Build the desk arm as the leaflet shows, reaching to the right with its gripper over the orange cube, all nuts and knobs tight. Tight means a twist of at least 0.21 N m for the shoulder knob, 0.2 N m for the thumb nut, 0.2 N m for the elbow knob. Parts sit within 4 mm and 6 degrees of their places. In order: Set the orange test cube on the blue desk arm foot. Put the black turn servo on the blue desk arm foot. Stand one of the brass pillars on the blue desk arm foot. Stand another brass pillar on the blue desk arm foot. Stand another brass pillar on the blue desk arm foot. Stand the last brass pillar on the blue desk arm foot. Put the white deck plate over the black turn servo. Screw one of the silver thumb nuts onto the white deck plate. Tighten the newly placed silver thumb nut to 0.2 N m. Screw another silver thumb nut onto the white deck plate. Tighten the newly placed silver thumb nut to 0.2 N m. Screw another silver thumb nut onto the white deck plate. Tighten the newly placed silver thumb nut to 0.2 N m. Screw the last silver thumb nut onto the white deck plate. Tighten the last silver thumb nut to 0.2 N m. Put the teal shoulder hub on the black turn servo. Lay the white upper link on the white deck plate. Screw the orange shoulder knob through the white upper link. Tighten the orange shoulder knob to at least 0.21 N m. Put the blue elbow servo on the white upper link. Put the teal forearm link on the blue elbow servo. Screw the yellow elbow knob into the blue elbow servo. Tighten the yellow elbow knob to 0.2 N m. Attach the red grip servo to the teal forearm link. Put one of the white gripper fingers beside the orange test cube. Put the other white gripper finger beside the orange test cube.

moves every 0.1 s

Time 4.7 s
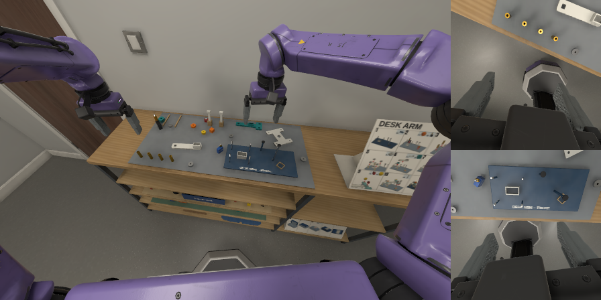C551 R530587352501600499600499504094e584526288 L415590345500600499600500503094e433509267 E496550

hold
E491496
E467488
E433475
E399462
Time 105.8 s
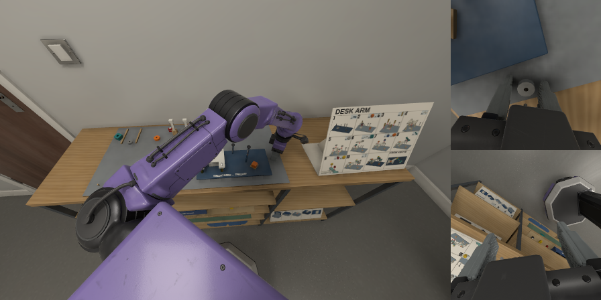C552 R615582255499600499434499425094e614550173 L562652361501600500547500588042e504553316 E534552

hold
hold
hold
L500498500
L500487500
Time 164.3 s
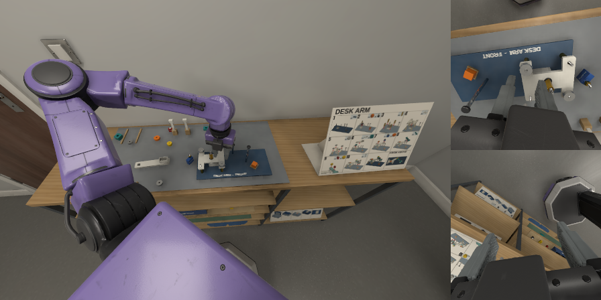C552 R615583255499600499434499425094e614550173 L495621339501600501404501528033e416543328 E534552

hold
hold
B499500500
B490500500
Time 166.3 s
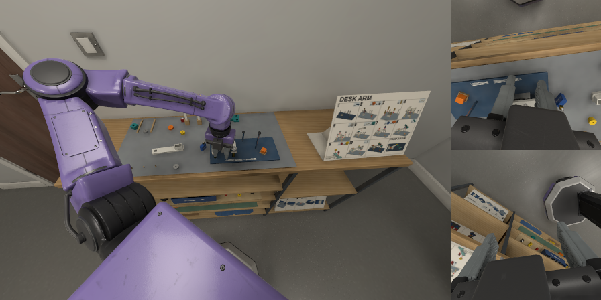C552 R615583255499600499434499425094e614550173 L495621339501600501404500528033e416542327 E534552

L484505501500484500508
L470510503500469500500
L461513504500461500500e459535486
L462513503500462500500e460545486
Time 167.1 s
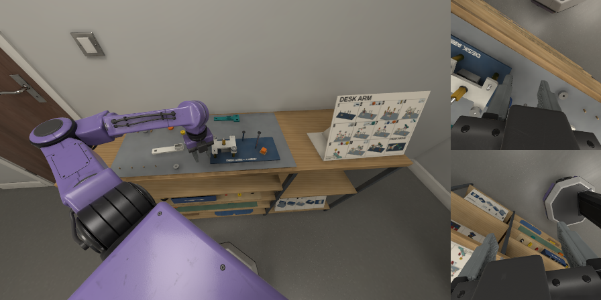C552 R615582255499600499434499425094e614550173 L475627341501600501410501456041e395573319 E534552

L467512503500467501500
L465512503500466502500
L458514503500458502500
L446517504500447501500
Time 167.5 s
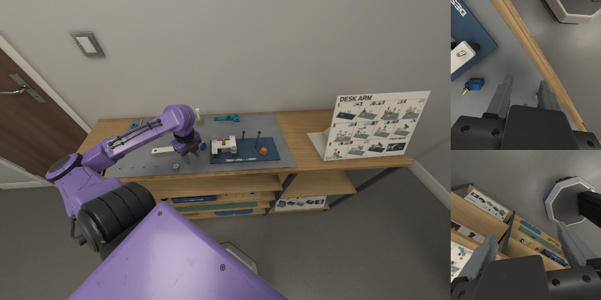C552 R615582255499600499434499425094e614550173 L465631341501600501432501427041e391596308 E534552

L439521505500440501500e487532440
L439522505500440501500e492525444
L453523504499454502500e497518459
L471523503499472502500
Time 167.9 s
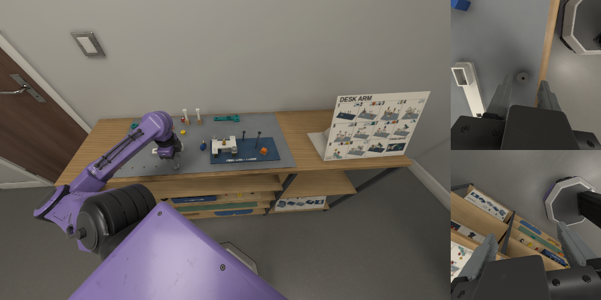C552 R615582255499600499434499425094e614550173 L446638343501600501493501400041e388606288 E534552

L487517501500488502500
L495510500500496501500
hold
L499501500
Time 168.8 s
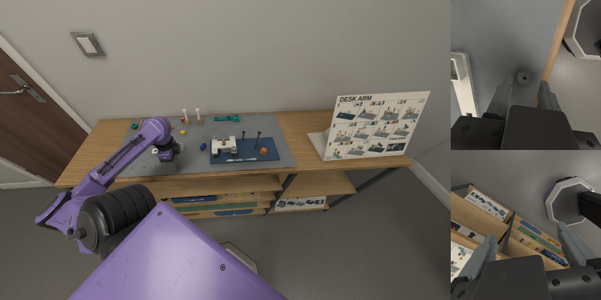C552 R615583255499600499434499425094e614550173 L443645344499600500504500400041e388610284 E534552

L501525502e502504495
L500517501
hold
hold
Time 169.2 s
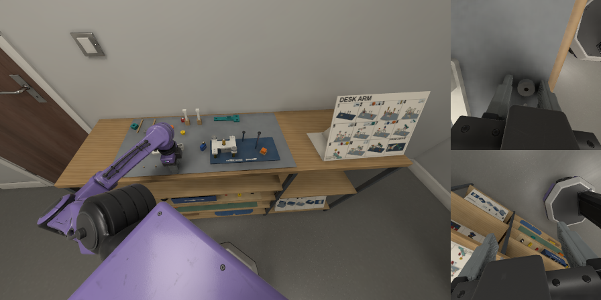C552 R615583255499600499434499425094e614550173 L443652344499600500504500400041e389611283 E534552

hold
L500500500500500500460
hold
hold
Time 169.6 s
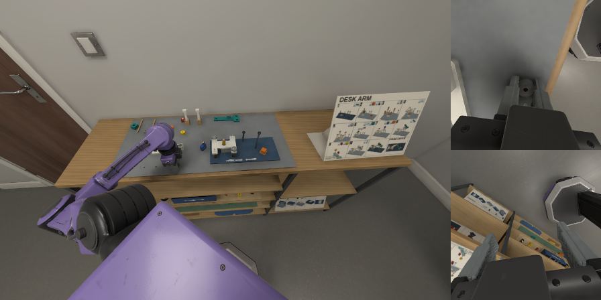C552 R615583255499600499434499425094e614550173 L443652344499600500504500400023e389611283 E534552

hold
hold
L500491500
L500478500
L500470500
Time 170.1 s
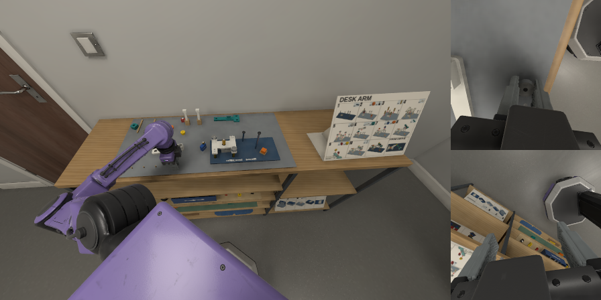C552 R615583255499600499434499425094e614550173 L443648344499600500504500400023e388610284 E534552

L501471499e493484510
L501481499
L500490500
hold
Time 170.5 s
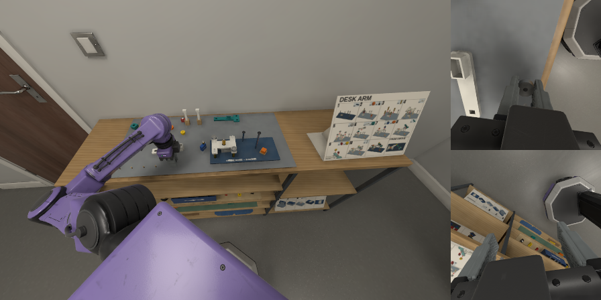C552 R615583255499600499434499425094e614550173 L443642344499600500504500400023e386605286 E534552

hold
hold
L502487501500498500500
L506475503500494500500
L518464509500482500500
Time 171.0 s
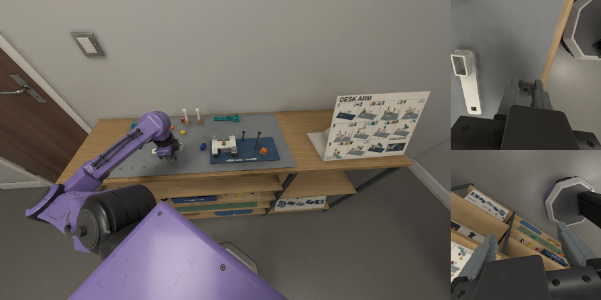C552 R615583255499600499434499425094e614550173 L444638345499600500506500400023e386602288 E534552

L531464516500469500500
L544471524500455500500
L553480529500447500500
L557486531500442499500
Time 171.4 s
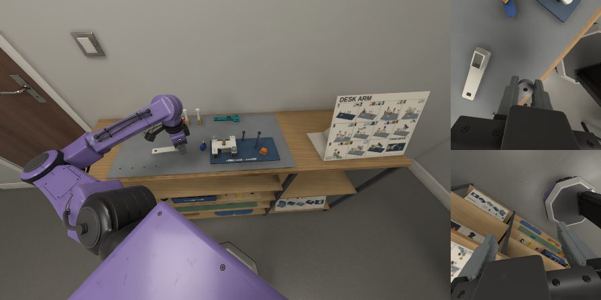C552 R615583255499600499434499425094e614550173 L457628352498600500550500413023e388585307 E534552

L558488531501440499500
L558489531501440499500
L558489531501440499500
L558490531501440499500
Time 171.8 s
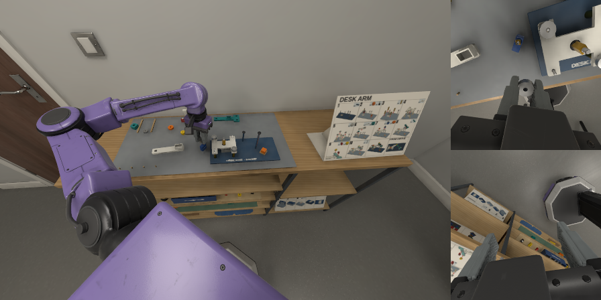C552 R615583255499600499434499425094e614550173 L475624361498600499591501459023e403566326 E534552

L558490532501439499500
L557490532501439499500
L556492532501441499500
L551503529502447499500e557480516
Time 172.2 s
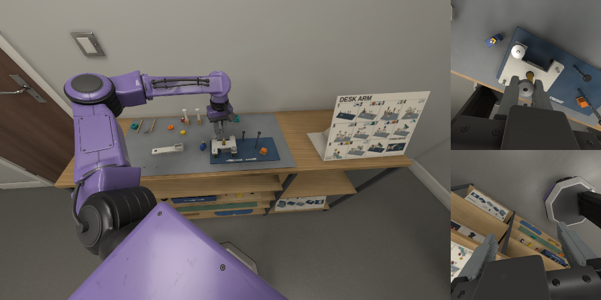C552 R615583255499600499434499425094e614550173 L498621373499600498592501539023e424551335 E534552

L543515524502456499500
L527525516501471499500
L513527510501484499500
L503523505
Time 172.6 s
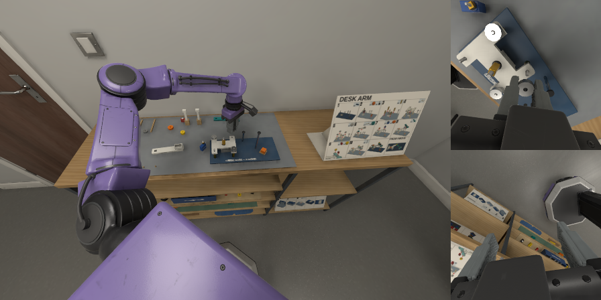C552 R615583255499600499434499425094e614550173 L510627379500600499569501572023e438550339 E534552

L499516502
L499509500
L499504500
hold
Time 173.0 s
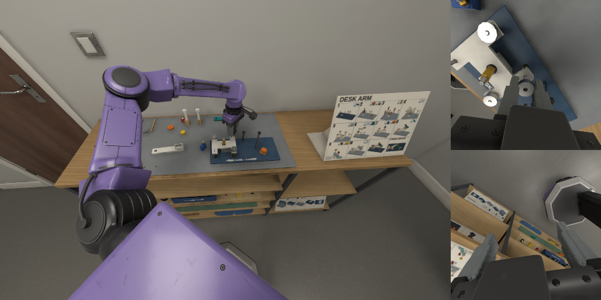C552 R615583255499600499434499425094e614550173 L510631380501600499568500573023e439551340 E534552

hold
hold
L500503500
L500506499
L500509499
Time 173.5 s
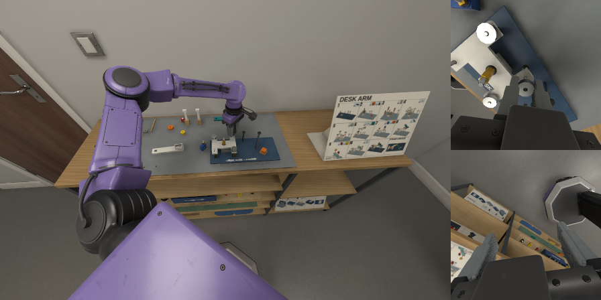C552 R615583255499600499434499425094e614550173 L510632380501600499568500573023e440551340 E534552

L500509499
L500507500
hold
hold
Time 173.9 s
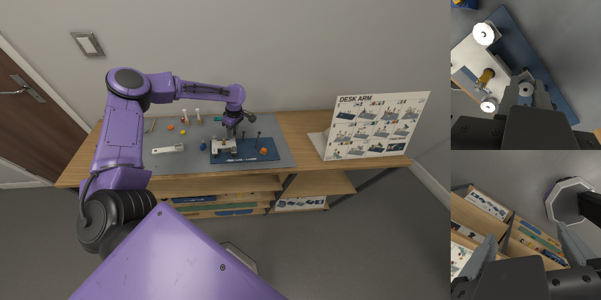C552 R615583255499600499434499425094e614550173 L510635380501600499568500573023e440552340 E534552

hold
L500504499e499504501
L500507499500504500500e499507502
L499507499500523500500e497511503
L499504500500546500500e496512503
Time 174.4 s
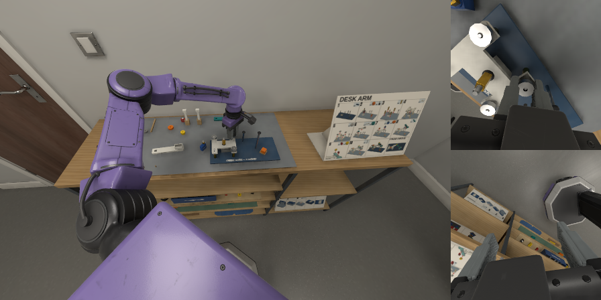C552 R615583255499600499434499425094e614550173 L510637380500600500573500568023e440554341 E534552

L499501500500563500500e493513502
L499500500500569500500
L499500500500570500500e494514502
L499500500500570500500
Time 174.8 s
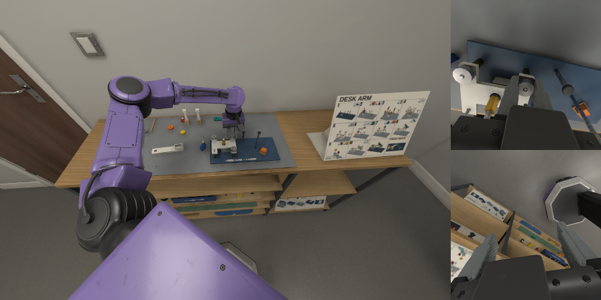C552 R615583255499600499434499425094e614550173 L510637379500600499600500508023e437558341 E534552

L499500500500571500500e495515502
L499500500500571500500
L499500500500571500500
L499500500500570500500e497511501
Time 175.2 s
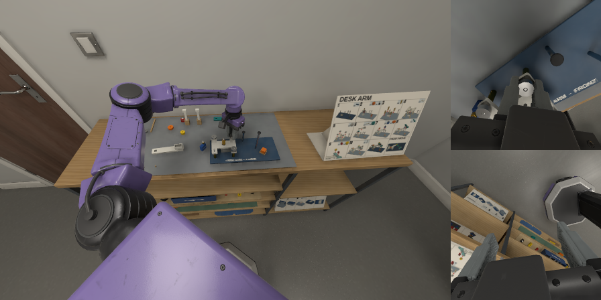C552 R615583255499600499434499425094e614550173 L510637378500600500564500423023e436562342 E534552

L499500500500570500500
L499500500501570500500e496514501
L499500500501571500500
L499500500501571500500
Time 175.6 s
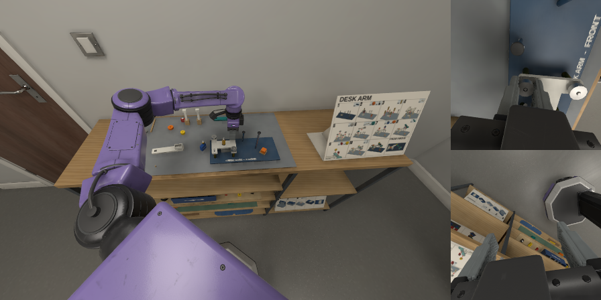C552 R615582255499600499434499425094e614550173 L509637378500600500495500400023e435567342 E534552

L499500500501570500500e497509500
L499500500501570500500
L499500500501570500500e497512500
L499500500501571500500
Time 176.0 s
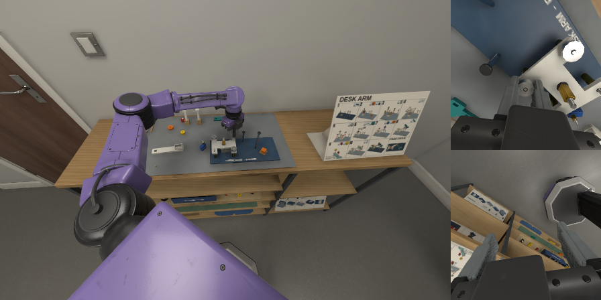C552 R615583255499600499434499425094e614550173 L508637378500600501416500446023e434570342 E534552

L499500500501571500500
L499500500501571500500e498509500
L499500500500570500500
Re500500499 L499500500500570500500e499511500
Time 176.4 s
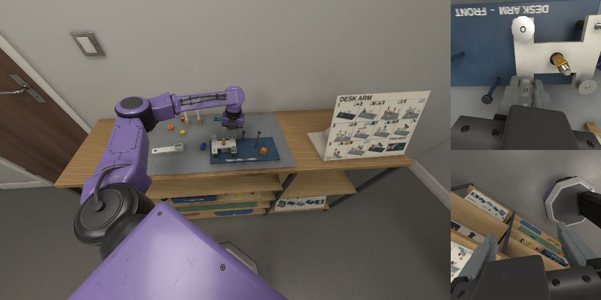C552 R615582255499600499434499425094e614550173 L508637379501600501404500528023e434573342 E534552

L499500500500570500500
L499499500500567500500
L499499500500547500500
L499499500500524500500
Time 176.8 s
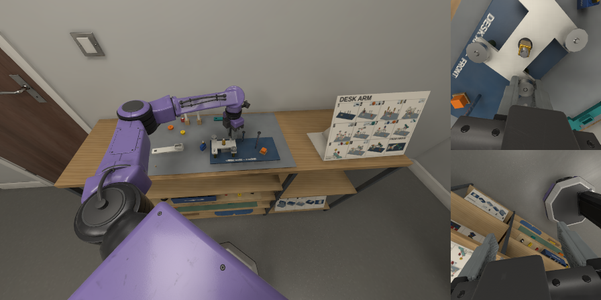C552 R615583255499600499434499425094e614550173 L509637380501600500451500587023e434575342 E534552

hold
hold
hold
L499499500500500500514
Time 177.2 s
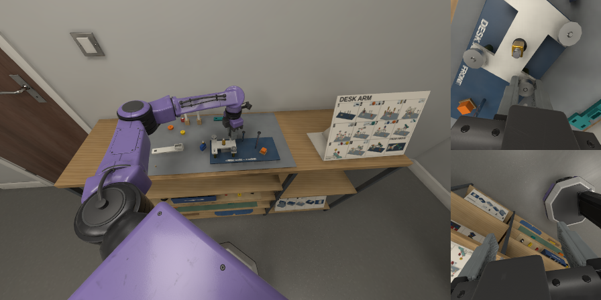C552 R615583255499600499434499425094e614550173 L509637380501600500457500590023e434575342 E534552

L499499500500500500510
hold
hold
L501500499500487500500e500501500
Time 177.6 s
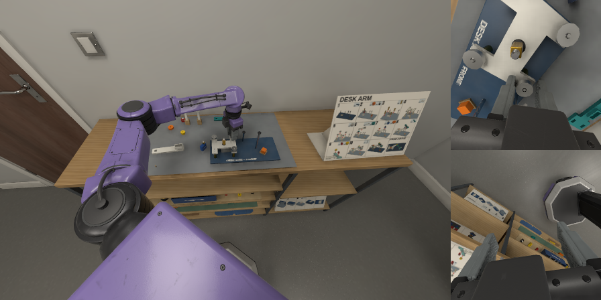C552 R615582255499600499434499425094e614550173 L509637380501600500457500590033e434575342 E534552

L501500500500465500500
L500500500500444500500e500495500
L500500500500433500500
L500500500500430500500e500493500
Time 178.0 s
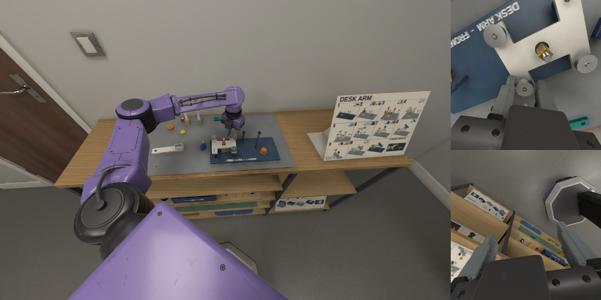C552 R615582255499600499434499425094e614550173 L508637379501600501411500547033e434574342 E534552

L500500500500430500500
L500500500500430500500
L500500500500430500500e501492500
L500500500500430500500
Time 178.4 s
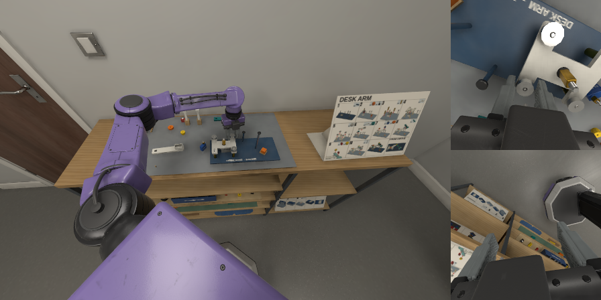C552 R615583255499600499434499425094e614550173 L508637379500600501403500475033e434571342 E534552

L500500500500430500500
L500500500500430500500e502491500
L500499500500429500500
L500499500500429500500
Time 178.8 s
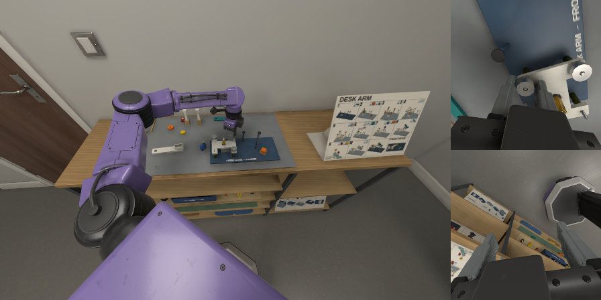C552 R615583255499600499434499425094e614550173 L509637378499600501465501406033e435568342 E534552

L500500500500430500500e501491499
L500500500500430500500
L500500499499430500500
L500499500499430500500e503489499
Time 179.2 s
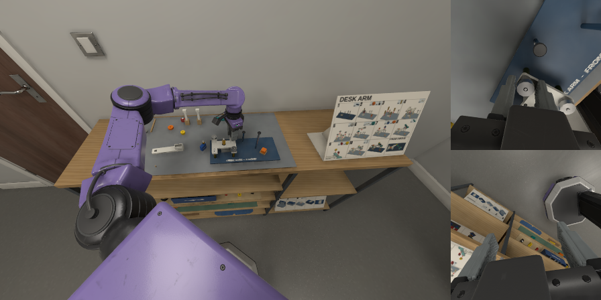C552 R615583255499600499434499425094e614550173 L510637378499600500537501407033e436564342 E534552

L500499500500430500500
L500500500500430500500e503491499
L500500500500430500500
L500500500500430500500
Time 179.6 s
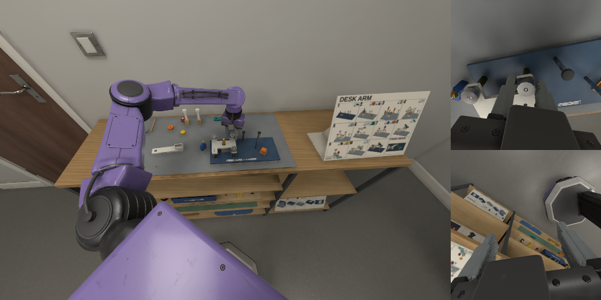C552 R615583255499600499434499425094e614550173 L510637379499600499594500466033e437560342 E534552

L500499500500430500500e504488498
L500500500500430500500
L499500500500430500500
L500500500500430500500e506486497
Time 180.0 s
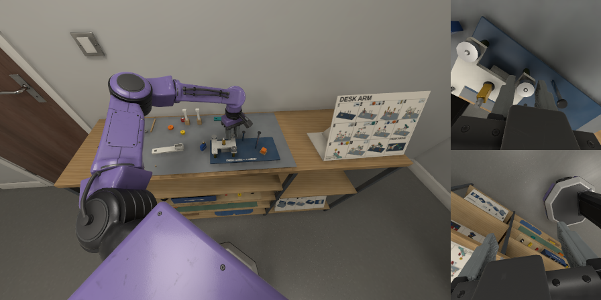C552 R615582255499600499434499425094e614550173 L510637380500600499582501557033e439555341 E534552

L500499500500430500500
L500500500500442500500e504491498
L500499500500465500500
L499500500500486500467
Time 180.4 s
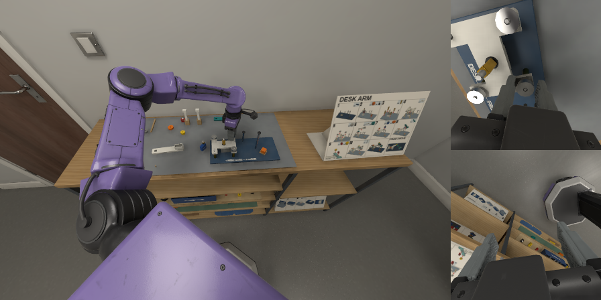C552 R615582255499600499434499425094e614550173 L510637380501600499536501593033e441552340 E534552

hold
hold
hold
L500500500501513500500
L500500500501535500500
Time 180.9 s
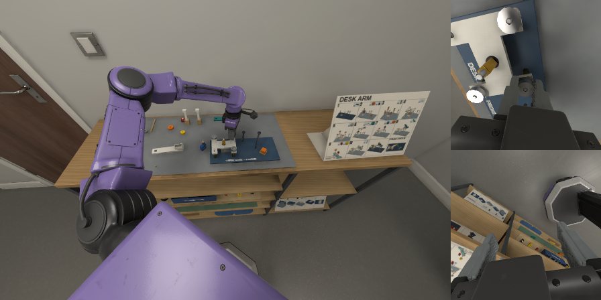C552 R615583255499600499434499425094e614550173 L509637380501600499536500593023e441552340 E534552

L500500500500556500500e493512502
L500500500500567500500
L500500500500569500500
L500500500500570500500e492515502
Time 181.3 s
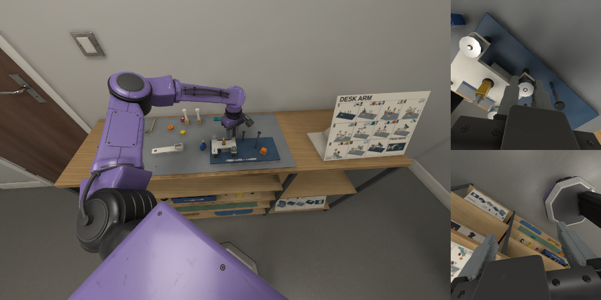C552 R615582255499600499434499425094e614550173 L510637380500600499589500546023e439555341 E534552

L500500500500570500500
L499500499500570500500
L499500499500570500500e493513501
L499500499500570500500
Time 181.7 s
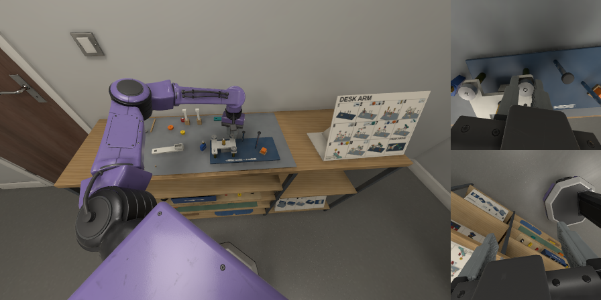C552 R615582255499600499434499425094e614550173 L510637379500600499597500475023e437560341 E534552

L499500499500570500500
L499500499500570500500e496512501
L499500500500570500500
L499500500500571500500
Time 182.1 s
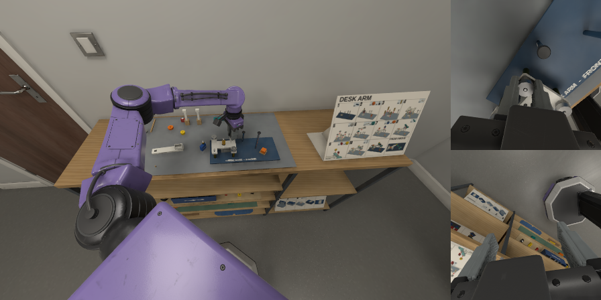C552 R615583255499600499434499425094e614550173 L510637378499600500536500407023e435564342 E534552

L499500500500571500500e498511501
L499500500500570500500
L499500500500570500500e496513500
L499499500500570500500
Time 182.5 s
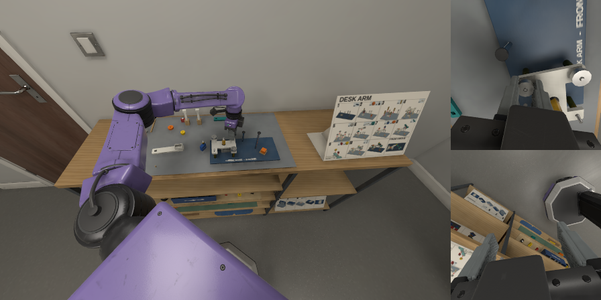C552 R615583255499600499434499425094e614550173 L509637378500600501454500411023e435568342 E534552

L499499500500570500500
L499499501500570500500e498510500
L499499501500570500500
L499499501500570500500
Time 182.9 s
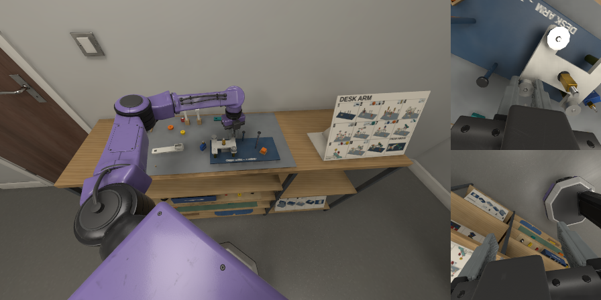C552 R615582255499600499434499425094e614550173 L508637379500600501403500476023e434571342 E534552

L499500501501570500500e498509500
L499500501501570500500
L499500501501570500500
Re501500500 L499499501500570500500e499510500
